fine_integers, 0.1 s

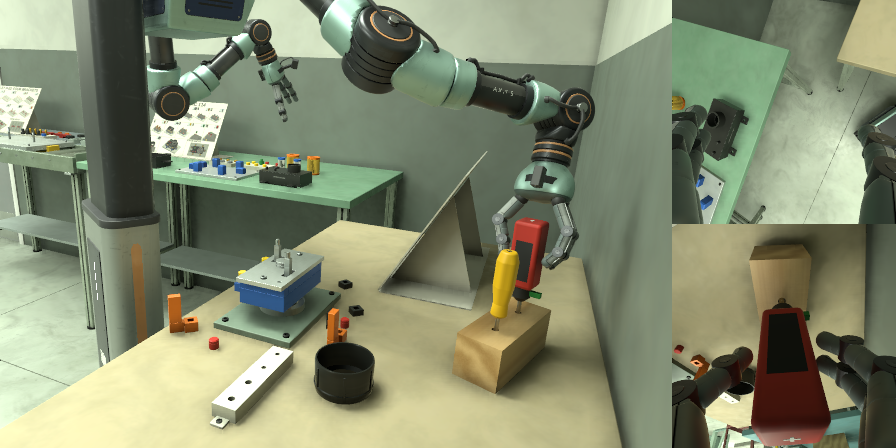R 333 -661 171, -36 -11 -93, 19 -98 4, 55, tips 0 -36 145, 12 36 146, -12 36 147. L 464 263 339, 47 0 -88, -63 -70 -33, 126, tips 0 76 145, 12 -74 147, -12 -74 147. Base. Camera -363 -1042 418, 60 75 -28, 79 -61 5
33259,-66075,17105,29975,2786,-5738,5475,0,-3618,14525,1152,3563,14635,-1151,3571,14659,46386,26270,33862,-26583,11076,-6664,12610,0,7552,14545,1152,-7406,14654,-1152,-7406,14654,0,0,0

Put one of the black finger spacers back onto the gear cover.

33309,-66108,20187,29966,2786,-5731,5575,0,-3654,14528,1152,3612,14640,-1152,3634,14662,46379,26274,33864,-26578,11076,-6670,12610,0,7516,14543,1151,-7410,14652,-1151,-7410,14652,12,-1,1
